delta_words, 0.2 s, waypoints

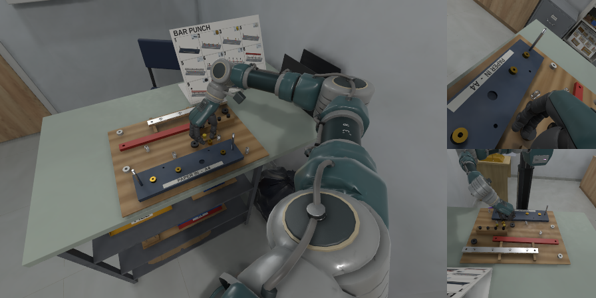R -60 494 475, 8 100 -4, -85 5 -52, 22, tips 15 28 124, 24 65 126, 6 65 125, -10 41 66, -21 39 60. Base. Camera 1348, 0 76 65, 100 0 0

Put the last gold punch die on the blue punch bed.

R right 8 down 10 away 13 ccw 11 tipright 1 open 1t500500501i500501500m500501500r500500499l500500500 B500500500
